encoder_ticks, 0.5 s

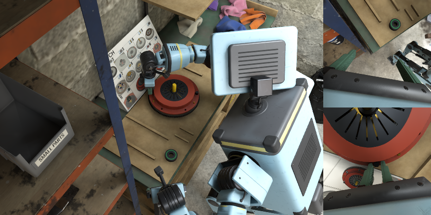R joints 133 -1 -97 47 -79 91 11, 640 -13 72, 0 0 -100, -59 81 0, 21. L joints 150 115 -79 138 119 -93 -15, 289 398 154, 33 -35 -88, -72 -70 0, 110. Torso joints 301. Base. Camera 89 724 1237, 31 -48 -82, -84 -55 0
3564,2040,947,2582,1154,3088,2172,21,3750,3353,1150,3620,3400,988,1873,110,301,0,0,2048

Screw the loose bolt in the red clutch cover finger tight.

3558,2040,961,2587,1141,3092,1902,21,3750,3353,1150,3620,3400,988,1873,110,301,0,0,2048
